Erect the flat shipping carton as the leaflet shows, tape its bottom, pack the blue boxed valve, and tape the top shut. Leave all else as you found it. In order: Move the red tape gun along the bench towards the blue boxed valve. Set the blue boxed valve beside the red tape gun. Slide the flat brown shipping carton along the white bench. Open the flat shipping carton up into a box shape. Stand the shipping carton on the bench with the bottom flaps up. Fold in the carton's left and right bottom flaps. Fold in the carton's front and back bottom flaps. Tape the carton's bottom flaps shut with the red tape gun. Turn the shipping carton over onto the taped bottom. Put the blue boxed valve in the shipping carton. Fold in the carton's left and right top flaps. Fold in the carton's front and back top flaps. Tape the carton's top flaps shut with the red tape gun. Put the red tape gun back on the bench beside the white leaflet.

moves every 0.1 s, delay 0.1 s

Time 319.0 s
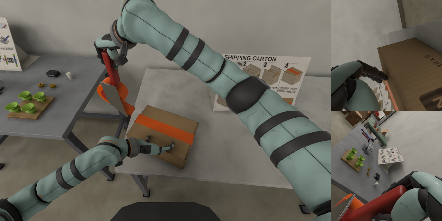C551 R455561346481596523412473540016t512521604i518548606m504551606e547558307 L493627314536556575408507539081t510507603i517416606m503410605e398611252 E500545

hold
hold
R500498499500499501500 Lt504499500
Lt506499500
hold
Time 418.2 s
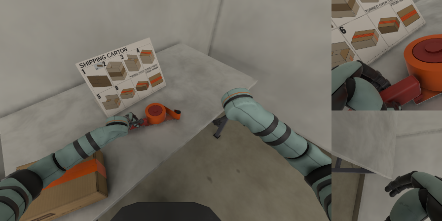C551 R573609334557582493513500599071t513498605i518581605m504581605e602596272 L464647350538591517541500409016t513476604i516448605m503447605e402605269 E500545

hold
hold
hold
L488494491500502501500
L476490483499505502500
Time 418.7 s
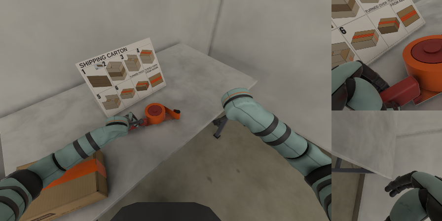C551 R573609334557582493513500599071t513498605i518581605m504581605e602596272 L463647349538591517541500409016t512476604i513448605m502448605e402605269 E500545

L471489480499506502500
L470490480499505502500
L470491481499505503500e471478486
L470492483499505503500t500470487m502509496
L470494483498505503500i503522490
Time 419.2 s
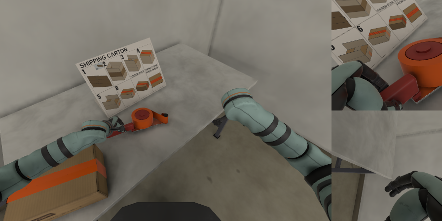C551 R573609334557582493513500599071t513498605i518581605m504581605e603596272 L447643339535593512531501405015t516475604i513447605m502449605e387597260 E500545

L469496484499505503500
L468497485499504504500t497471487
L468498486499504504500i497521491
L468498488499504504500
L467497489499504505500i494519492m500513494
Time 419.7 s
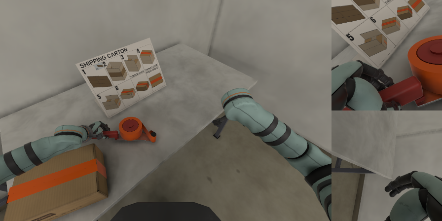C551 R574609334557582493513500599071t513498605i518581605m504581605e603596272 L429642331529595507523500403016t512476604i523449605m504446606e375585251 E500545

L467497491499503505500
L466498493500502505500t506471487m500515493
L466498495500502505500
L466497497499502506500t508472488i500521491
L466497501499502507500
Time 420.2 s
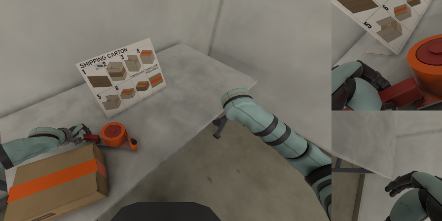C551 R574609334557582493513500599071t513498605i518581605m504581605e603596273 L412642327522598504519500402016t509475604i516448606m504446606e368572245 E500545

L467498504499501507500e497484503
L468498507500501507500
L469497510500502507500
L470497513499503508500t506471487i494519491
L472497516499505509500
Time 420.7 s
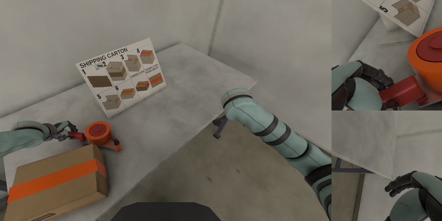C551 R574609334557582493513500599071t513498605i518581605m504581605e603596273 L393642330510600501515500401016t511476604i523449605m505446606e366564246 E500545

L474498519500507509500
L476498521500508509500t508470487
L479497521501511509500
L483497521501513509500
L486498520501515509500
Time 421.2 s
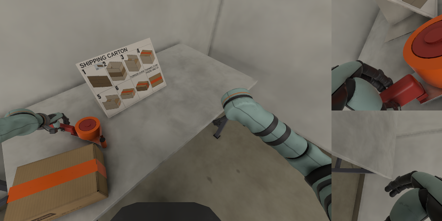C551 R574609334557582493513500599071t513498605i518581605m504581605e603596272 L377642343493600500497500400016t512476604i522449605m505446606e369564254 E500545

L490498518501516508500
L493498515502517507500
L496500513502517506500
L497502511502518506500t507469487i495520491
L499505509503518506500
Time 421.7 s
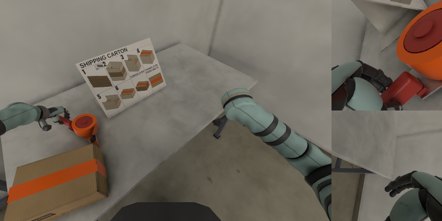C551 R574609334557582493513500599071t513498605i518581605m504581605e603596272 L372643352482598506466500406016t514477604i521449605m505447606e372567261 E500545

L500508507503518505500
L500508506502517504500
L500505503502510503500
L501501501t502469486i498520491m499510495
hold
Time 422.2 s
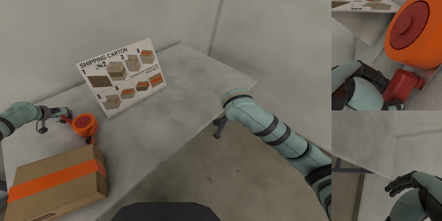C551 R574609334557582493513500599071t513498605i518581605m504581605e603596272 L372647356480597515443501418016t518477605i518449605m505449605e377577265 E500545

hold
L501499499499500500500t500475491i496516493m501507496
Lt500491498i498505498m501502499
L501499499500500501500t500501500i500499500m500499500
Li501498500m500498500
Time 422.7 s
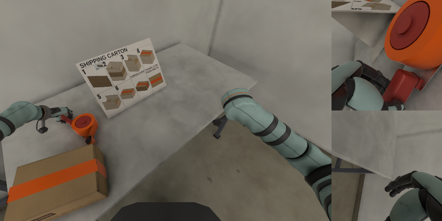C551 R574609334557582493513500599071t513498605i518581605m504581605e603596273 L372647356480597515443500418017t518478605i519448605m504449605e377577265 E500545

Lt500501499i501498500m500498500
Lt500501500i501498500m500497500
Lt499504500i500494500m500493500
Lt497510500i499489500m500488500
Lt496513500i498485500m500485500
Lt496508500i498489500
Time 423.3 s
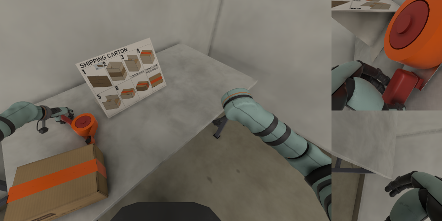C551 R574609334557582493513500599071t513498605i518581605m504581605e603596272 L372647356479597515443500418030t517483605i520441605m504441605e377577265 E500545

hold
hold
hold
hold
L501495498t499502500i500498500m500498500
L502478497t499506500i500493500m500494500
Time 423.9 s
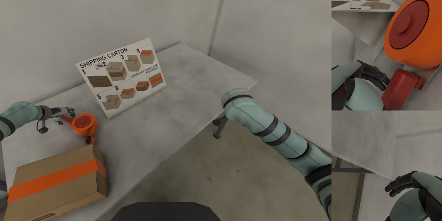C551 R574609334557582493513500599071t513498605i518581605m504581605e603596272 L372647356479597515443500418049t513492605i518431605m504430605e377577265 E500545

L505461495t500502500i500498500m500498500
L510457489t500506500i500494500m500494500
L515458484t500503500i500497500m500497500
L519461480t500509500i500491500m500491500
L522464476t500503500i500497500m500497500
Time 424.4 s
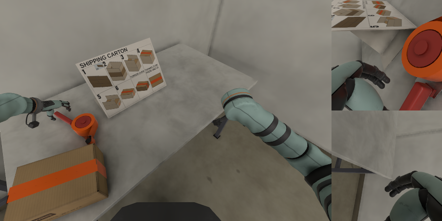C551 R574609334557582493513500599071t513498605i518581605m504581605e603596272 L376630352478596515443500418061t513497605i518424605m503424605e370563258 E500545

L525466474t500507500i500493500m500493500
L526467472i500496500m500496500
L526467472t500508498i500492499m500491500
L524470474
L516481484
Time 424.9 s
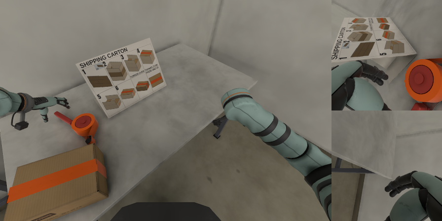C551 R574609334557582493513500599071t513498605i518581605m504581605e603596273 L388611338478596515443500418079t513506605i518415605m503415605e366544247 E500545

L506492494
hold
hold
hold
hold
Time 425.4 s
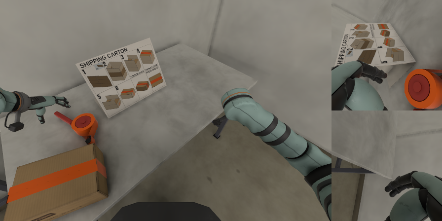C551 R574609334557582493513500599071t513498605i518581605m504581605e603596273 L392607334479597515443500418081t513510603i518411604m503411605e366539244 E500545

hold
L502497499
hold
hold
hold
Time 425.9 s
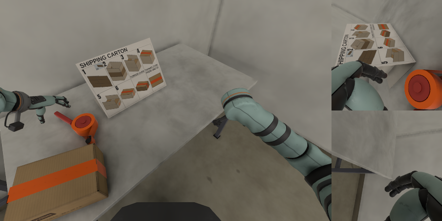C551 R574609334557582493513500599071t513498605i518581605m504581605e603596273 L392607334479597515443500418081t513510603i518411604m503411605e366539244 E500545

hold
hold
hold
hold
hold
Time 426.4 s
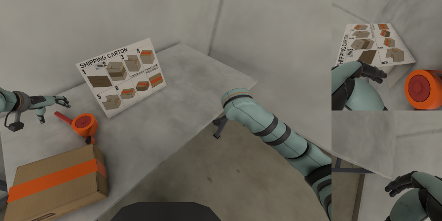C551 R574609334557582493513500599071t513498605i518581605m504581605e603596273 L392607334479597515443500418081t513510603i518411604m503411605e366539244 E500545

hold
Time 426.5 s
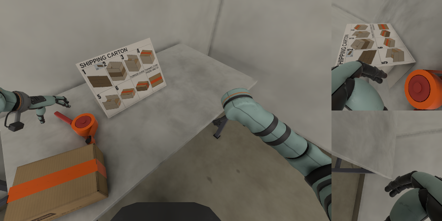C551 R574609334557582493513500599071t513498605i518581605m504581605e603596273 L392607334479597515443500418081t513510603i518411604m503411605e366539244 E500545

hold
hold
hold
hold
hold
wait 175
done
